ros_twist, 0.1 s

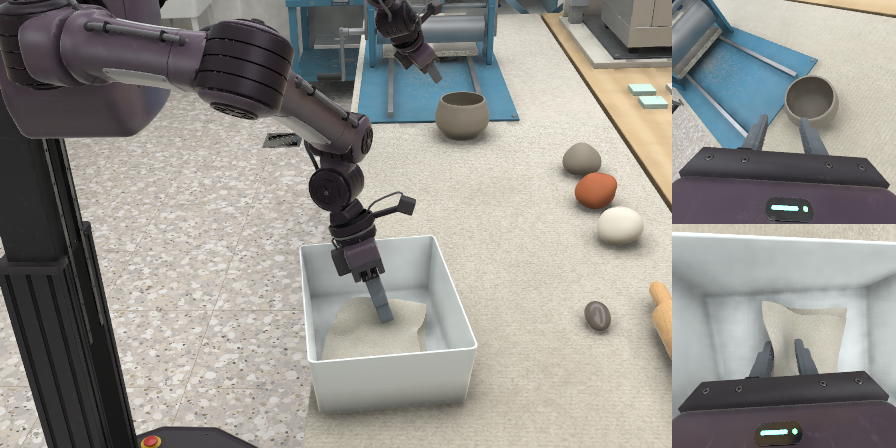R 492 -172 38, 32 -20 -93, 11 -96 24, 30. L 591 600 168, 38 58 -72, 54 -77 -34, 45. Camera 516 -1153 721, -8 88 -48, 100 7 -5

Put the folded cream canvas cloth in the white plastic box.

right_twist: {linear: {x: 0.000, y: 0.000, z: 0.000}, angular: {x: 0.00, y: 0.00, z: 0.00}}
right_gripper: {position: 0.044}
left_twist: {linear: {x: 0.000, y: 0.000, z: 0.000}, angular: {x: 0.00, y: 0.00, z: 0.00}}
left_gripper: {position: 0.045}
